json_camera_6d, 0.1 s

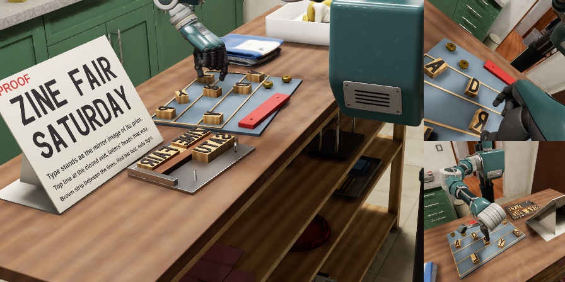R -1 -172 1817, 5 91 41, 84 18 -50, 30, tips 15 16 125, 15 78 125, 7 44 74, -10 40 66, -21 39 60. Base. Camera 664, -5 -91 -41
{"arm": {"position": [-0.001, -0.172, 1.817], "rotation": [0.534, -0.367, 0.761, 0.844, 0.183, -0.504], "gripper": 0.030, "thumb": [0.015, 0.016, 0.125], "index": [0.015, 0.078, 0.125], "middle": [0.007, 0.044, 0.074], "ring": [-0.010, 0.040, 0.066], "little": [-0.021, 0.039, 0.060]}, "base": [0.000, 0.000, 0.000]}

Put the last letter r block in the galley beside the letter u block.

{"arm": {"position": [-0.002, -0.165, 1.822], "rotation": [0.519, -0.373, 0.769, 0.853, 0.178, -0.490], "gripper": 0.030, "thumb": [0.015, 0.016, 0.125], "index": [0.015, 0.078, 0.125], "middle": [0.007, 0.044, 0.073], "ring": [-0.010, 0.040, 0.066], "little": [-0.021, 0.039, 0.060]}, "base": [0.000, 0.000, 0.000]}
